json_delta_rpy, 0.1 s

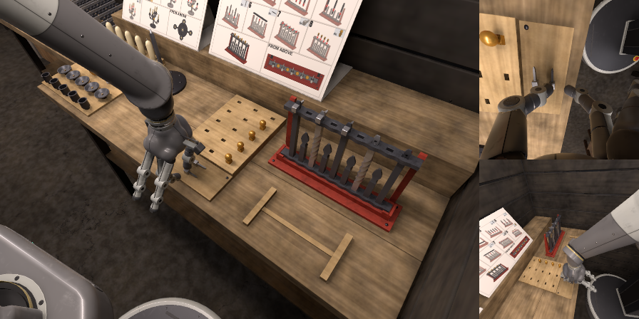R 488 85 45, 0 0 -100, -99 13 0, 19, tips 0 -23 176, 30 124 157, 0 20 178, -30 125 157. Base. Camera 170 -303 668, 52 33 -79, 47 -88 -6

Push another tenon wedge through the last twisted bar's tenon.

{"arm": {"position": {"x": -2.7, "y": 0.4, "z": -0.1}, "grip": 0.12}}
